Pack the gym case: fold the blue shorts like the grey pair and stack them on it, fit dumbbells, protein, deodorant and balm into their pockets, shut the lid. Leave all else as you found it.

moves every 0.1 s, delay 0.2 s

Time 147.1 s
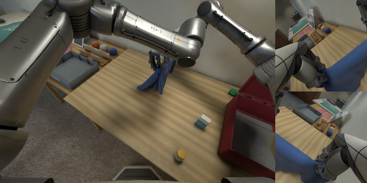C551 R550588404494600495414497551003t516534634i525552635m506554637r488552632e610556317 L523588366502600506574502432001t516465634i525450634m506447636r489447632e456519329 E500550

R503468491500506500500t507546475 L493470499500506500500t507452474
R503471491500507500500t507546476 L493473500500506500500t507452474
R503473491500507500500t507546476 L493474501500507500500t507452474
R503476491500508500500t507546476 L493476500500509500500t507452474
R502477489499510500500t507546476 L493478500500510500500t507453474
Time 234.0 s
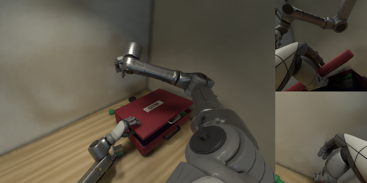C536 R468584418488597520450477584043t514521634i525580635m506581635r489581631e568570359 L497638354576545547474587459026t515471634i525428635m506428635r489428631e423631242 E459536

R485537505495502497500
R486538504494502496500
R486537504493501496500
R486537504494501496500
R486539504494501496500e476511500
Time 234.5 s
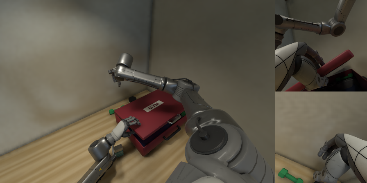C536 R460605422495600508451491587043t514521634i525581635m506581635r489581631e556579361 L497638354576545547474587459026t515471634i525428635m506428635r489428631e423631242 E459536

R487541503493501496500
R488540503493501497500
R490540502494501497500
R493539501494501496500 Lt501496499
R496539500496501497500
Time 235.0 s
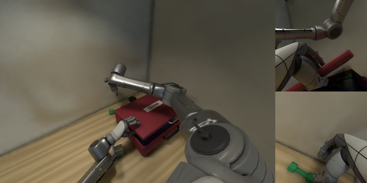C536 R454627424503600494453506588043t514521634i525581635m506581635r489581631e543585361 L497638354576545547474587459026t515471634i525428635m506428635r489428631e423631242 E459536

R498540499498501499500
R500538499 Lt500498499r500501500
R501535499 Lt500494499i500502500m500501500r500504500
R501530498 Lt501490498i499505499m500503499
R501525498 L499498498t501484496i499508498m500504499
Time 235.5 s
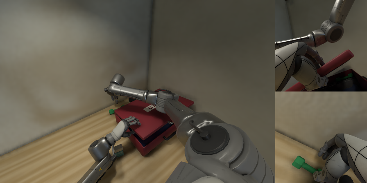C536 R452649425506599488454514588043t514521634i525581635m506581635r489581631e535593357 L497638354576545547474587459026t515470634i525428635m506428635r489428631e423631242 E459536

R501519498 Lt501485496r500502499
R501514498e494503498 Lt500489497i500506498r500503499
R500509499 Lt500492498
R500505499 Lt500492499r500502499
R500502498 Lt500492498i499505499
